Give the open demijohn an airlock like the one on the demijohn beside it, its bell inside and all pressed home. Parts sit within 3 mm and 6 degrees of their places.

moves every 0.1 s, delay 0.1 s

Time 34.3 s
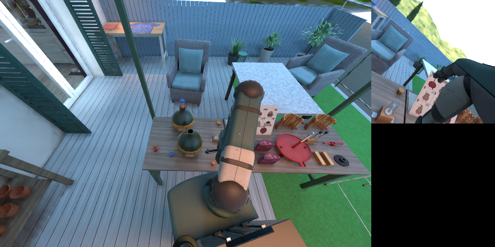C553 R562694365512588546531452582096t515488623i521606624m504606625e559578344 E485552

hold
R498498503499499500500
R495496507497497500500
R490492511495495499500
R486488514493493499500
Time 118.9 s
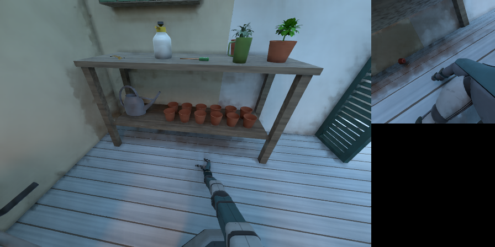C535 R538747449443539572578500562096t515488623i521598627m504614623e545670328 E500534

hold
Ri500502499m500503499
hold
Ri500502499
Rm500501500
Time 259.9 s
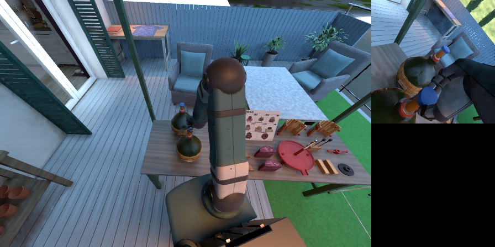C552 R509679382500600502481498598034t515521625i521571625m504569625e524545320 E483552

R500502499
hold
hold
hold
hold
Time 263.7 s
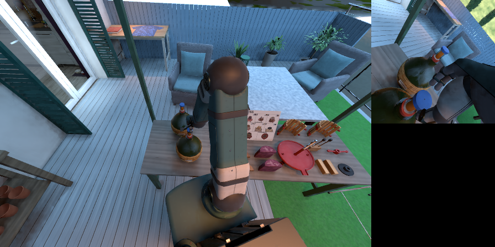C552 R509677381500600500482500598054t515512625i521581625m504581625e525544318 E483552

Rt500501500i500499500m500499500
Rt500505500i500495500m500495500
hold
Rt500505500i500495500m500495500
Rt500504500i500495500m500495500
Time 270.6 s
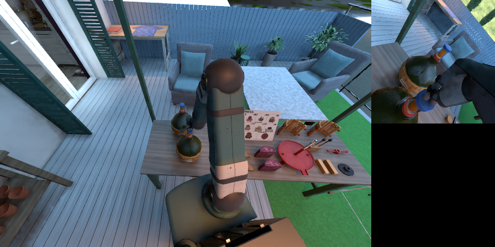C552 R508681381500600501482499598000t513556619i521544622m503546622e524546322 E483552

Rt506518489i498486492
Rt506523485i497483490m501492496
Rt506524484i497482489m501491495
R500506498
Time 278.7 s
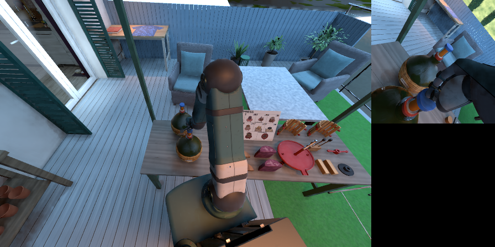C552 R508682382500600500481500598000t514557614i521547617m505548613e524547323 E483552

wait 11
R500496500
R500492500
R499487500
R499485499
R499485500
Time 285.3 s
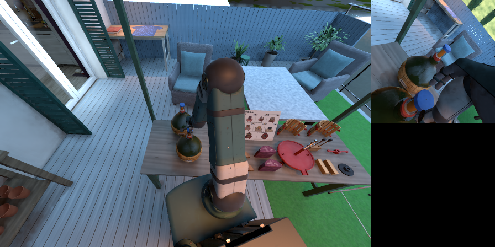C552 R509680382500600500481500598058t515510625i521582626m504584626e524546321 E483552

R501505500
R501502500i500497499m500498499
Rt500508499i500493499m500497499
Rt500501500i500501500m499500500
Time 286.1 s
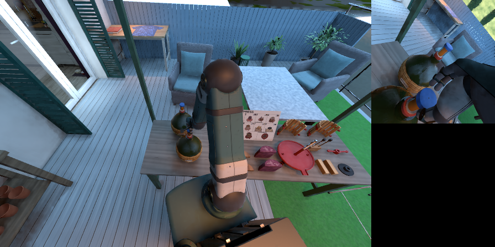C552 R509682382500600500481500598051t515514625i521580625m504580625e524548323 E483552

R500504499
hold
hold
hold
Rt500505500i500495500m500495500
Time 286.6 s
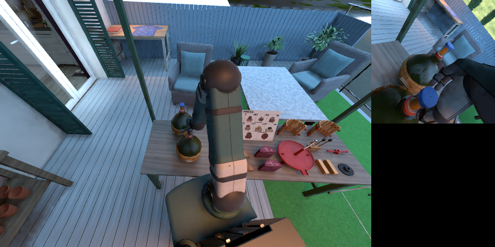C552 R509684382500600500481500598051t515514625i521580625m504580625e524548324 E483552

hold
Rt500505500i500495500m500495500
Rt500505500i500495500m500495500
Rt500505500i500495500m500495500
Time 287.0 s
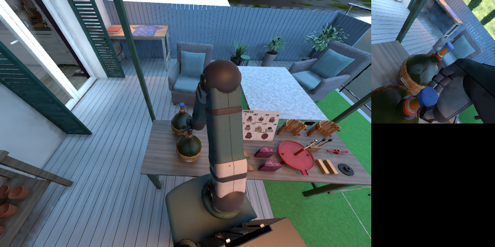C552 R509684382500600500481500598041t515519625i521575625m504575625e524548324 E483552

Ri500495500m500495500
Rt500500499i501500500m500495500
Ri500501500m500498500
Rt500504500i500498500m500501500
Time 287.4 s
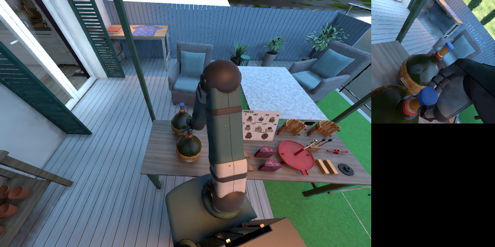C552 R509684382500600500481500598036t515520625i521572626m504570626e524548324 E483552

Rt500505500m500501500
hold
Rm500499499
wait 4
R500499501
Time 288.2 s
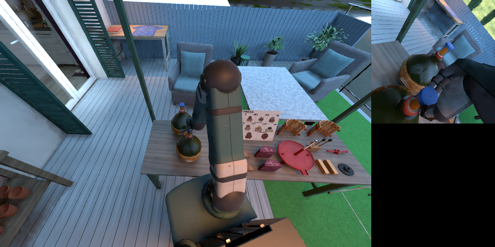C552 R509684382500600500481500598036t515521625i521572626m504571625e524548324 E483552

hold
hold
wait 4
R500499500
hold
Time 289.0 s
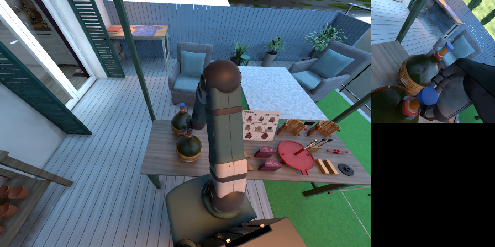C552 R509683382500600500481500598036t515521625i521572626m504571625e524548324 E483552

hold
R500499499
hold
hold
hold
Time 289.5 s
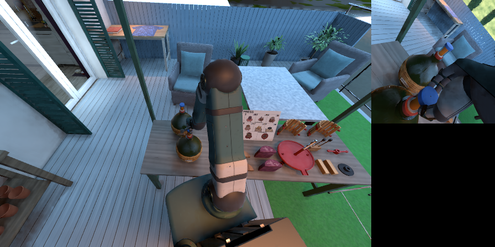C552 R509683382500600500481500598036t515521625i521572626m504571625e524548323 E483552

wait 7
Ri500497499m500499500
R501499500t500504499
R501497500
R501496500
R500495500
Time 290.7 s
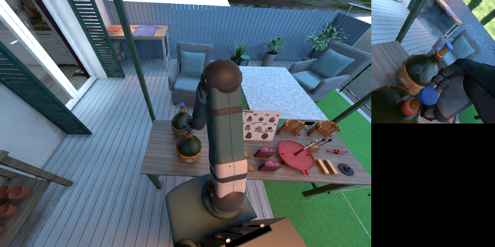C552 R509682382500600500481500598035t515521624i521572625m504571625e524548323 E483552

R500494500
R500494501
R500494501
R500495500
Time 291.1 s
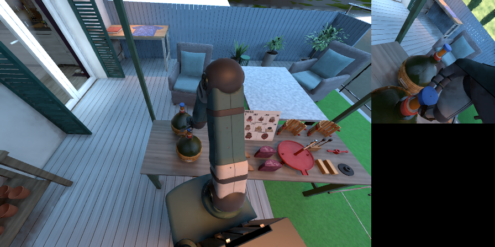C552 R509680382500600500481500598035t515521624i521572625m504571625e524546321 E483552

R500496500
R500498500
hold
hold
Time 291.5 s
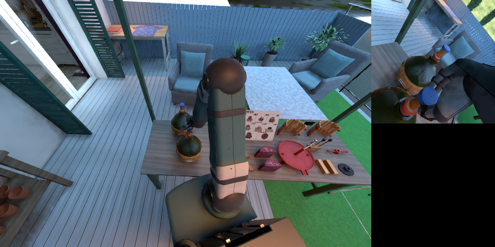C552 R509679382500600500481500598035t515521624i521572625m504571625e524545320 E483552

R500500500
R500501499
R500503499
R500505500
R500506500
R500505500
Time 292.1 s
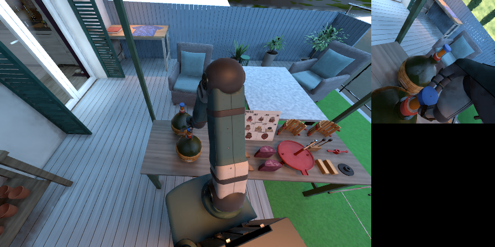C552 R509680382500600500481500598035t515521624i521572625m504571625e524546321 E483552

R500504500
R500503500
R500503500
hold
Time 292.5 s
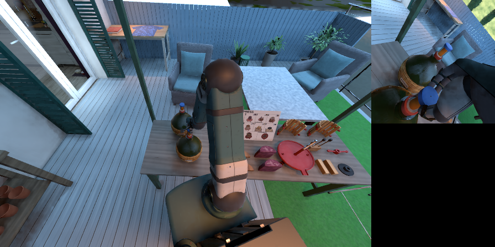C552 R509682382500600500481500598035t515521624i521572625m504571625e524547323 E483552

hold
hold
R500501499
hold
R500501500
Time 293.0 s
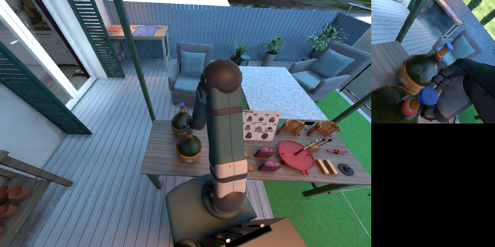C552 R509683382500600500481500598035t515521624i521572625m504571625e524548323 E483552

R500501500
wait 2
R500500500
hold
R500501500
hold
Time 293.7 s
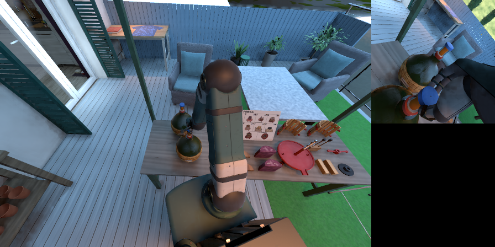C552 R509683382500600500481500598035t515521624i521572625m504571625e524548324 E483552

hold
R500500500
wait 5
Rt501502500i500499500
Rt501500500i500499500m500499500
Rt500498500i500502500m500502500
Rt500496500i500504500m500505500
Rt500492500i500508500m500510500
Rt500494500m500508500
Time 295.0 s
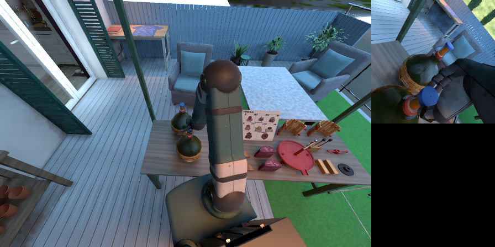C552 R509683382500600500481500598041t515518624i521575625m504574625e524548324 E483552

hold
Rm500501500
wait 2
R500499500
R499497500
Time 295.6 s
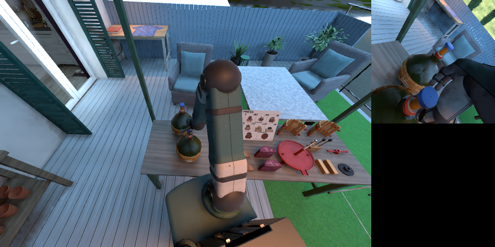C552 R509683382500600500481500598052t515513624i521580625m504580625e524548324 E483552

R499493499
R500490499
R500488498
R500488497
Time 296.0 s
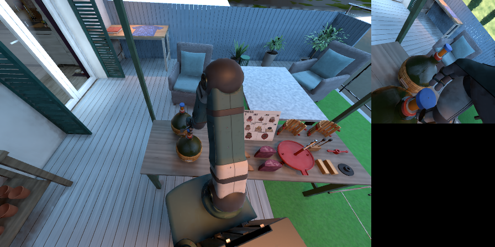C552 R509680381500600500481500598052t515513624i521580625m504580625e524547322 E483552

R500491497
hold
R500499500
hold
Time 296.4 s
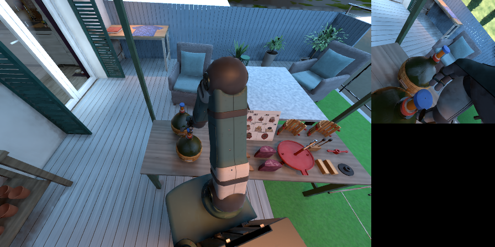C552 R509677381500600500481500598052t515513624i521580625m504580625e525544318 E483552

hold
hold
hold
R499500500500500500500
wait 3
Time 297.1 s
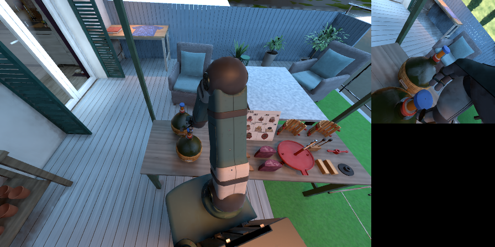C552 R508677381500600500481500598052t515513624i521580625m504580625e525544318 E483552

Rt500512500i500488500m500488500
hold
Rt500512500i500488500m500488500
Rt500511500i500487500m500488500
Rt500510500i500489500m500489500
